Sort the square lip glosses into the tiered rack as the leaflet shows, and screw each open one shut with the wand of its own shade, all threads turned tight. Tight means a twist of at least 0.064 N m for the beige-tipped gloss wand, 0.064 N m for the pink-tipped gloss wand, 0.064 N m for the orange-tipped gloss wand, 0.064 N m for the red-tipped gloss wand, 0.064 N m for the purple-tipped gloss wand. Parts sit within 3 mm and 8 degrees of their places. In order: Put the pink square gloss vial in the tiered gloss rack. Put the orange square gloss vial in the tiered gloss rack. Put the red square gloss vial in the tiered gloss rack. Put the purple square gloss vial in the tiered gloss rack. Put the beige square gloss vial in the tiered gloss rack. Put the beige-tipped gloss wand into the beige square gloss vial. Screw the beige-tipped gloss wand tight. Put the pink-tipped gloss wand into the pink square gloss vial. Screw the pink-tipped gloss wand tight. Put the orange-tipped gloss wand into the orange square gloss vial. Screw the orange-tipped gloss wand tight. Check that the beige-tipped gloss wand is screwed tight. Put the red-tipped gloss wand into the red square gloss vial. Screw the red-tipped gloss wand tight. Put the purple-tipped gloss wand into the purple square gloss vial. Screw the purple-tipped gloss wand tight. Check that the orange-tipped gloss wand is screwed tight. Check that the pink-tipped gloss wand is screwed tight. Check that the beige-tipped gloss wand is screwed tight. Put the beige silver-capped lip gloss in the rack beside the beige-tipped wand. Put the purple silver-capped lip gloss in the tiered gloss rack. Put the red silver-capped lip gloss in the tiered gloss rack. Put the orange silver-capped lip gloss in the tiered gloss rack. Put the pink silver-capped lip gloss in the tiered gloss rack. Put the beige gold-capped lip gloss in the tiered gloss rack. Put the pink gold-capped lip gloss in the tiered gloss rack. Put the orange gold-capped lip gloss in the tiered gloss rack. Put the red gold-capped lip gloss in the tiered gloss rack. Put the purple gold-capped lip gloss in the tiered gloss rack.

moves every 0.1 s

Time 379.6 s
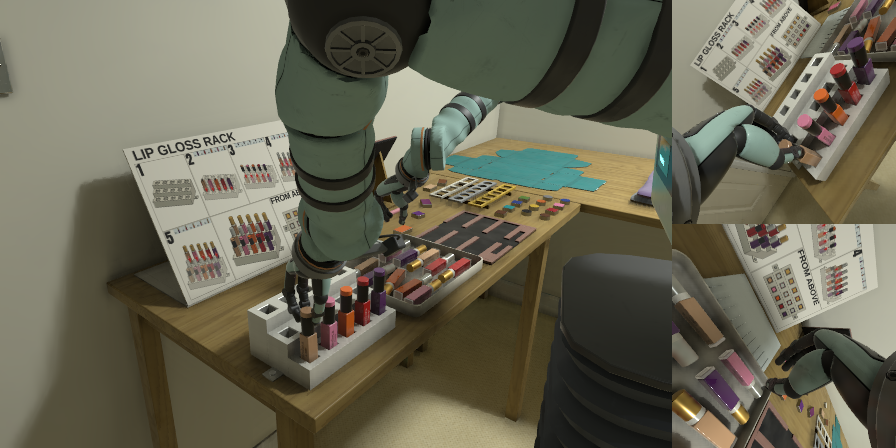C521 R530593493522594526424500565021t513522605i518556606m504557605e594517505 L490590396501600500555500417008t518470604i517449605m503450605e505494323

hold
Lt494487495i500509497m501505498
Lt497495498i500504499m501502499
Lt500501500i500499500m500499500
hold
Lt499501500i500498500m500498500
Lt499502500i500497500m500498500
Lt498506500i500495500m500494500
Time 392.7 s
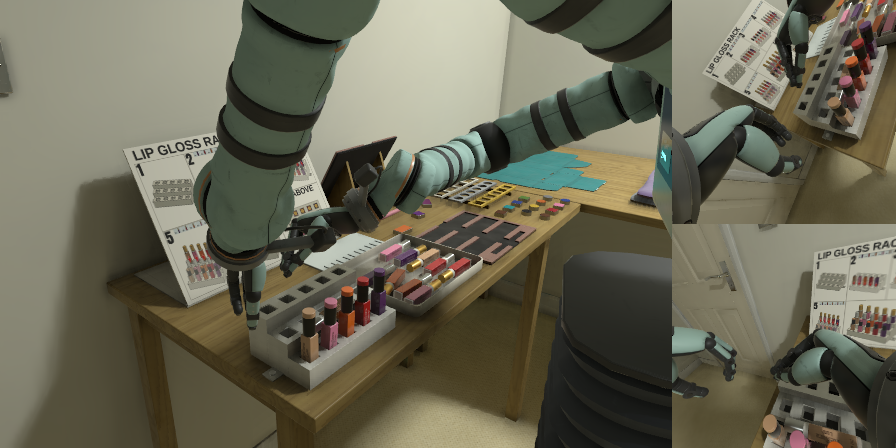C521 R483576404452560436424509564000t510538604i518539604m503543606e571551473 L473580381501600499536499407024t513479604i517442605m503442605e510480322

Rm500498499
Rt503501500
Rt503502499i499500500
hold
Rt503503499i500498499m501497499
Rt503504499i500497499
Rt503507498i500496498m501496498
Ri499496498
Rt503505498i499497499m500496498
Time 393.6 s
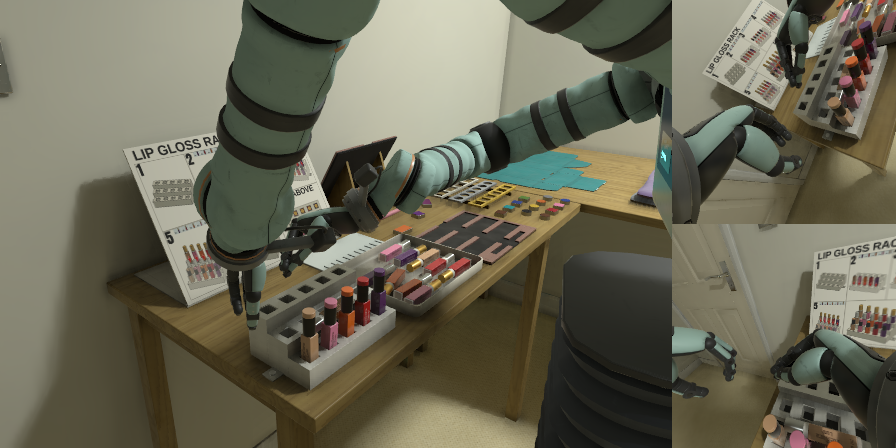C521 R483576404452560436424509564000t510540604i518540604m504544606e571551473 L473580381501600499536499407024t513479604i517442605m503442605e510480322

Rt503507497i499496498m500495497
hold
hold
Rt504510496i499494498m501494497
Rt504511495i499493497
Rt504510496i499493497
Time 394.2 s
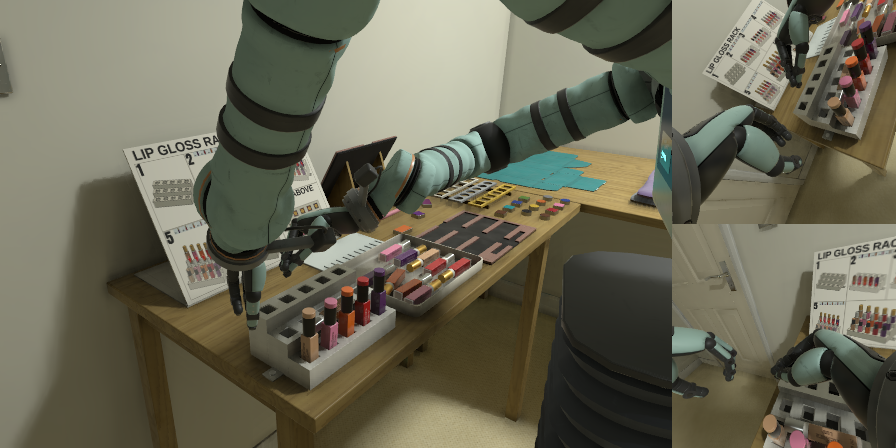C521 R483576404452560436424509564000t510540603i517539604m504544606e571551473 L473580381501600499536499407024t513479604i517442605m503442605e510480322

Rt504509497i500495498m500494497
Rt504510496i500494498
Rt504509497i500495498
Rt503500500i499500500m500497499
Rt502498501i499502501m500498499
Ri500502501
Rt503503499i500499499m501496498
Rt503503499m501497498
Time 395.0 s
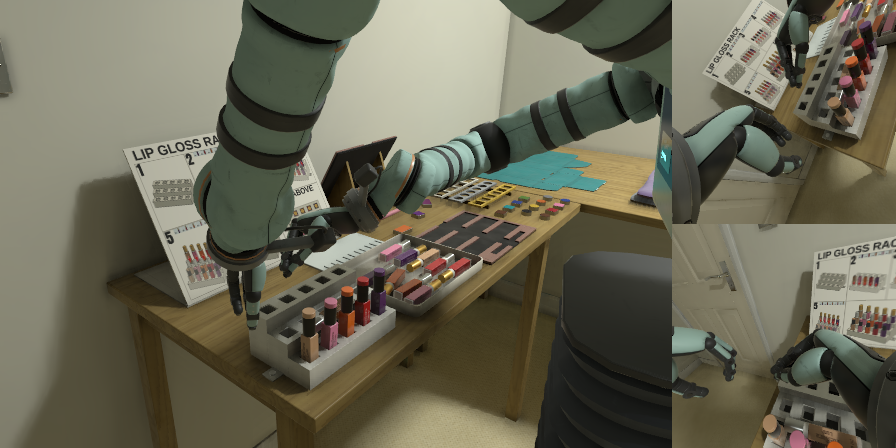C521 R483576404452560436424509564000t510539604i518539604m503544606e571551473 L473580381501600499536499407024t513479604i517442605m503442605e510480322

Rt504507498i499496499m501495498
Rt504511496i499494498m500493497
Rm500493497
Rt503504499i500497499m500496498
Rt503498501i500501501m501498499
Rt503497501i500502501
hold
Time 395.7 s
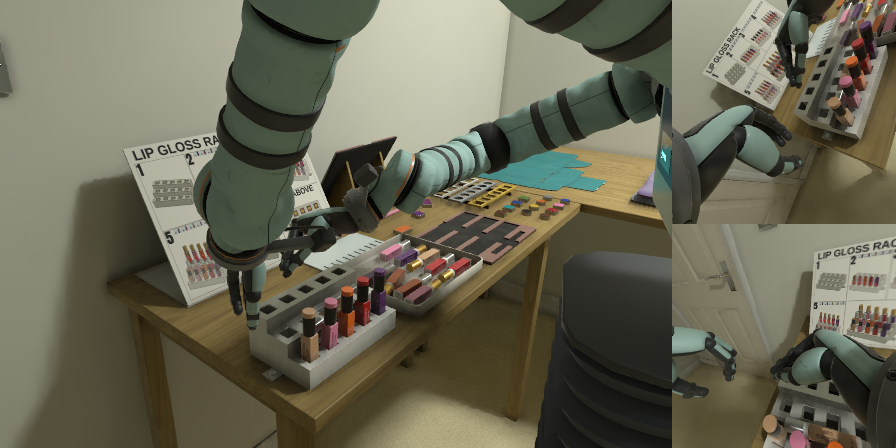C521 R483576404452560436424509564000t510539604i518540605m503544607e571551473 L473580381501600499536499407024t513479604i517442605m503442605e510480322

Rt503500500i500501500
Rt503504499i499498499m500496498
Rt503508497i499496498m500495497
Rt503509497i499495498
Rt504508497
Rt504508497i500495498
Rt504507497i500496498
hold
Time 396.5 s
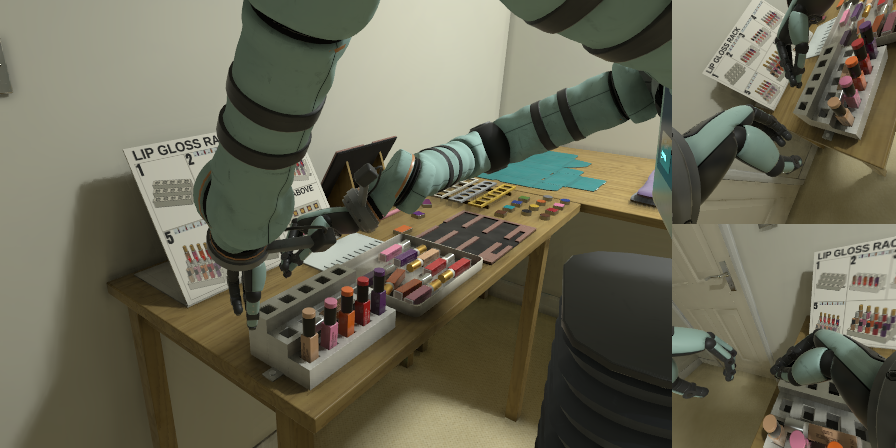C521 R483576404452560436424509564000t510541603i518539604m503544606e571551473 L473580381501600499536499407024t513479604i517442605m503442605e510480322

Rt503508497i499496498m501494497
Rt504510496i499494498
Rt504511496m501493497
Rt503509497m500494497
Rt502498501i499501501m500497499
Rt502496501i499503501m500498499
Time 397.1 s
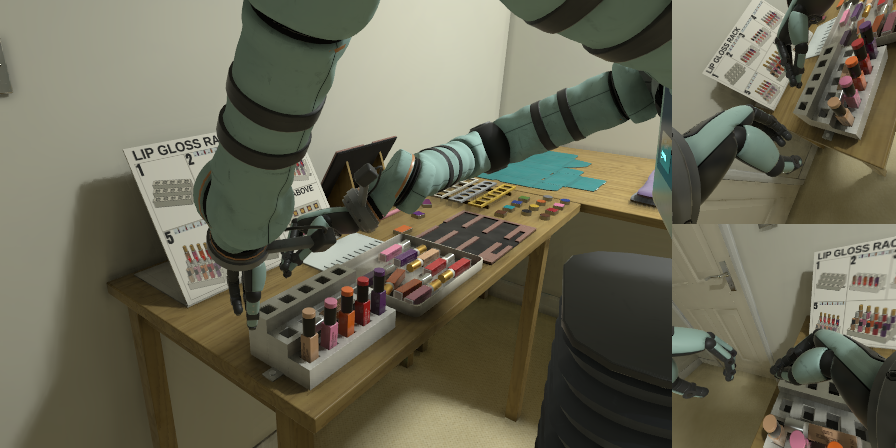C521 R483576404452560436424509564000t510540603i518539604m503543606e571551473 L473580381501600499536499407024t513479604i517442605m503442605e510480322

hold
Rt503500500i500501500
Rt503506499i500497499m501496498
Rt503507498i499496498
Rt503501500i500501500m500497498
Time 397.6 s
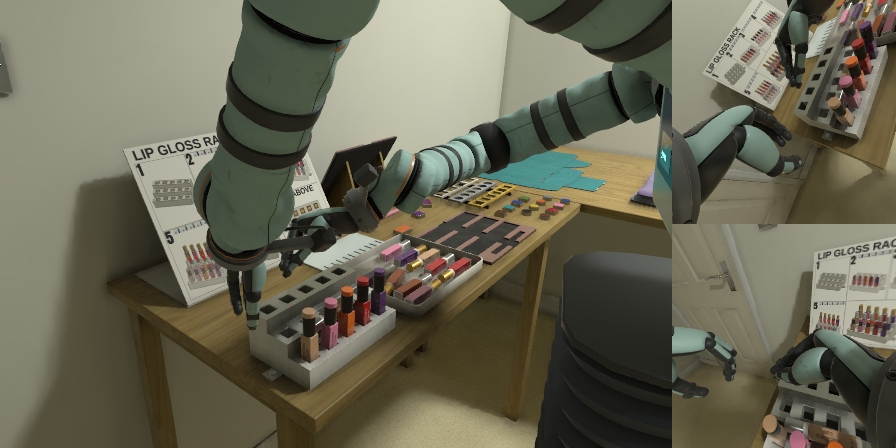C521 R483576404452560436424509564000t510540604i518539604m504544607e571551473 L473580381501600499536499407024t513479604i517442605m503442605e510480322

Rt503502499i500499500
Rt504507497i500496498m500495497
Rt504508497i499495498m501494497
Rt504509496i499494497
Rt504510496i499494497m501494497
Rm501493497
Rt504511495i498494497
Rt504511496
Rt504510496i499494498m500493496
Rt504509496m500493496
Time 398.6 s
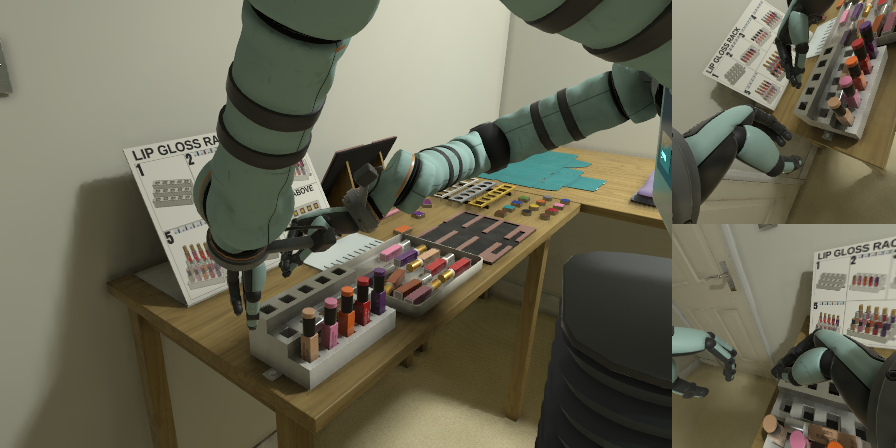C521 R483576404452560436424509564000t509541603i516539604m504544607e571551473 L473580381501600499536499407024t513479604i517442605m503442605e510480322

Rt504506498i501496499m500494497
Rt503501500i500499500m500496498
Rt503499501i500501501m500497499
Rt503498501i500502501m501498499
hold
Rt503498501i500502501
Rt503502500i499499500m500496498
Rt503502499i499498499
R503498503501500499500t503501500i500499500m500497498 L502498501500499500500
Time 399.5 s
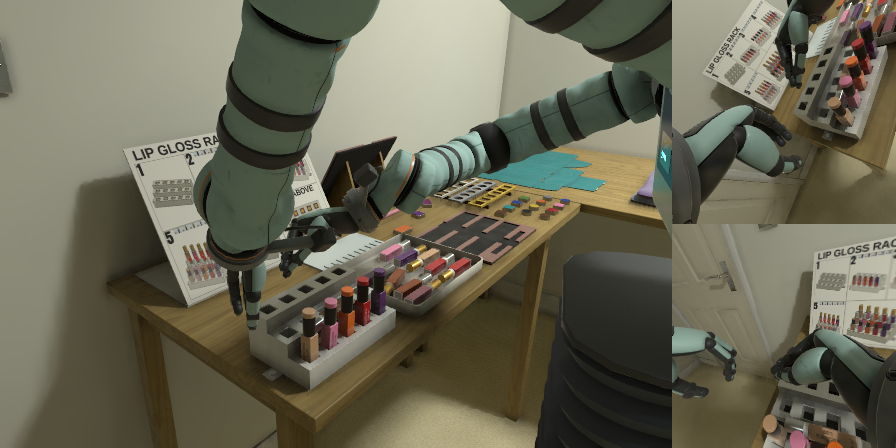C521 R483576404453560436424509564000t510540603i517540605m503544607e571551473 L473580381501600499537499407024t513479604i517442605m503442605e510480322

R505498507503500498500t503498500i500501500 L503498503501498500500i500499500m500501500
R508498514507499496500t503492501i500507501m500503499 L506497506501495499500t500498500i500501500
R512498522511497493500t503490501i500510501m500505499 L508497509501491498500t501493499i500503500m500502500
R515497527514497492500t503492501i500507500m500504499 L510497512502489498500t500499500i500499500m500501500
R516497530515497491500t502492501i500506500m501505500e501476519 L511496513502489498500i500499500
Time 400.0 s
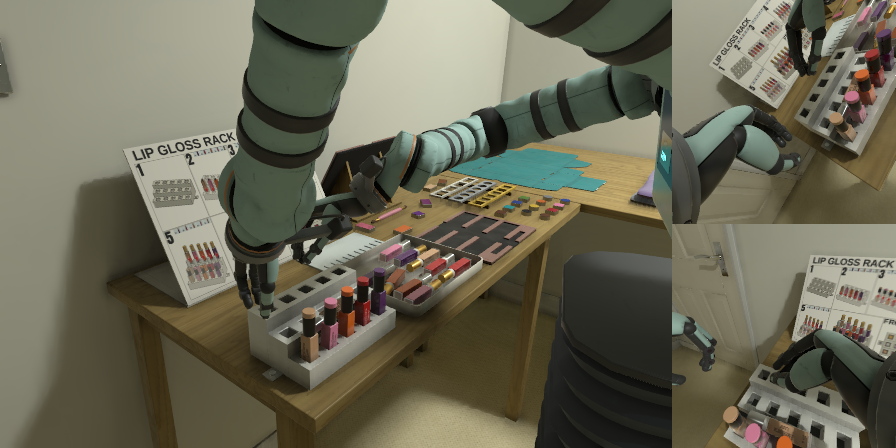C521 R489576415462576447423505563004t513531604i518548605m503548605e572545479 L477579385504600502550500413020t513476604i517443605m503443605e510480321

R516500529515496490500i500504500 L512497514502488498500i500500501e498504502
R515503528516496490500t500492500i500508500m500507500 L513499515502488497500
R515505528516497490500i500506500m500506500 L515501517502488497500i500501500
R515508527515497490500 L517504519502488498500
R515509525515496490500 L517506520502489498500
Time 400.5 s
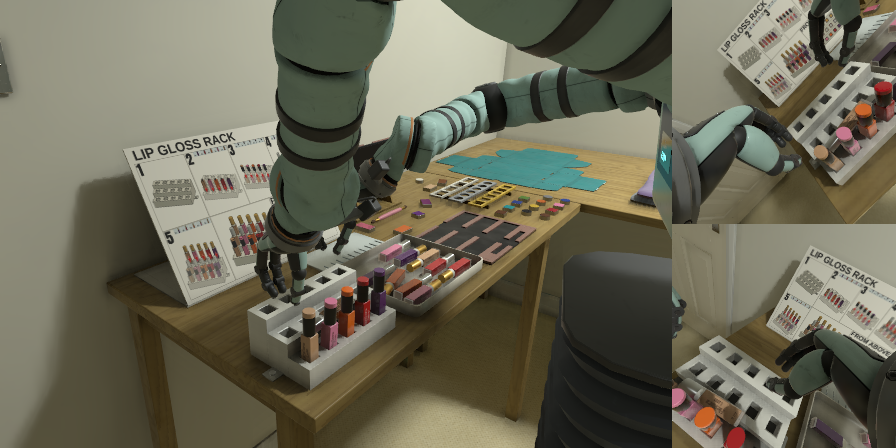C521 R498580431481594470419502559020t513523604i518556605m504556605e574535487 L484581395507599507569500427021t513478604i517443605m503443605e508484322

R514509525515496491500 L517506521503489498500
R512506520512498493500 L515508518502490498500
R509503513508499495500 L511510513501493499500
R505501507504499497500 L506512507501496500500
L503514502501498500500
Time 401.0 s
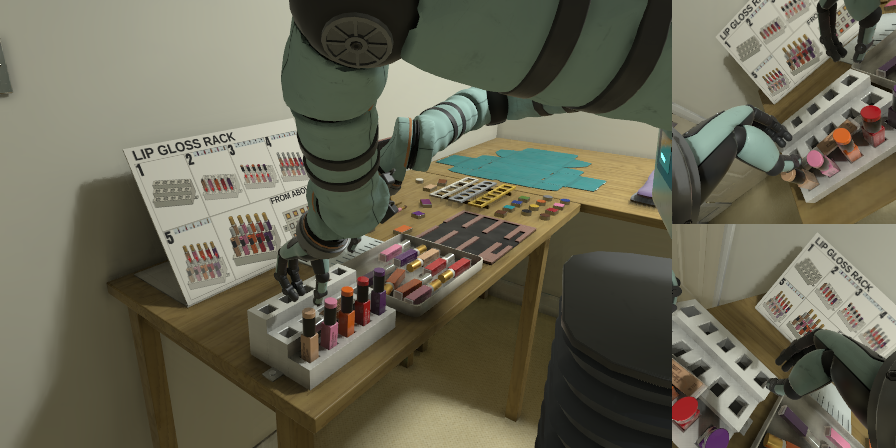C521 R502584440491598485417501556021t513523604i518556605m504556605e575532490 L490587402509599510578499437022t513478604i517443605m503443605e505493327

R501499500 L501515499
L501514498
L501511499
L501507500
L502503500
